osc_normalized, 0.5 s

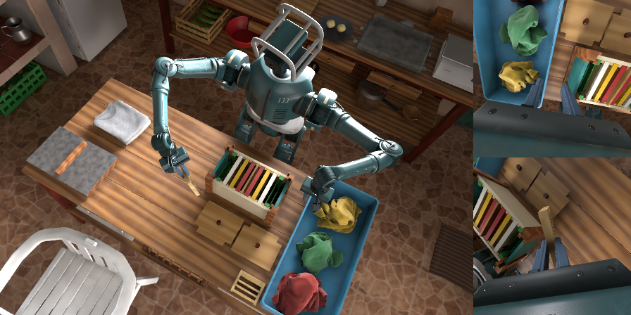R 531 -170 246, -1 41 -91, 81 -52 -25, 13. L 402 335 302, 0 0 -100, -1 -100 0, 36. Base. Camera 1020 252 1548, -45 -18 -88, -47 88 6

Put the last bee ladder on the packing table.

[0.078, -0.026, -0.255, 0.218, 0.291, -0.429, 1.00, 0.000, 0.000, 0.000, 0.000, 0.000, 0.000, 0.35, 0.000, 0.000, 0.000]
